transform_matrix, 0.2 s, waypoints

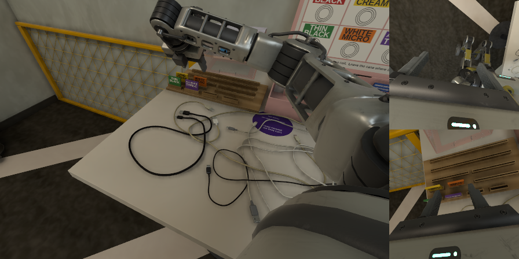R 558 -429 113, 26 -59 -77, -91 -42 0, 61. L 234 330 412, 0 0 -100, 0 -100 0, 110. Base. Head -40 42. Camera 104 -53 364, 57 -48 -67, -64 -77 0
right matrix: 0.320 -0.910 0.264 0.558 -0.696 -0.415 -0.586 -0.429 0.643 0.004 -0.766 0.113; gripper: 0.061
left matrix: 1.000 0.001 0.003 0.234 0.001 -1.000 -0.002 0.330 0.003 0.002 -1.000 0.412; gripper: 0.110
base: 0.000 0.000 0.000
head: -0.696 0.733

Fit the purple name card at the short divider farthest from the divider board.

right matrix: 0.322 -0.908 0.268 0.565 -0.696 -0.419 -0.584 -0.421 0.642 0.001 -0.766 0.082
left matrix: 1.000 0.001 0.002 0.233 0.001 -1.000 -0.002 0.330 0.002 0.002 -1.000 0.412
